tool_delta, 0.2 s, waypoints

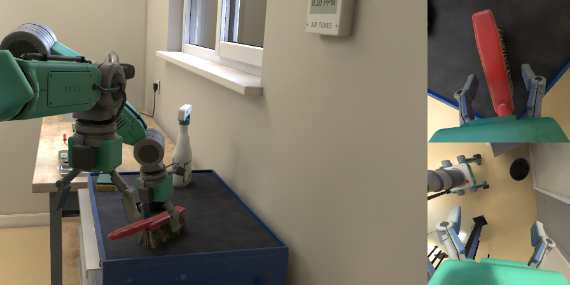R -178 322 788, 0 100 0, 96 0 -27, 116. L -105 502 1197, 13 97 22, 85 0 -53, 81. Base. Camera 1506, 1 23 97, 100 -6 0

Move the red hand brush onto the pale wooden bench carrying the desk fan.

R500500500 L500498512499500500500 B500500500
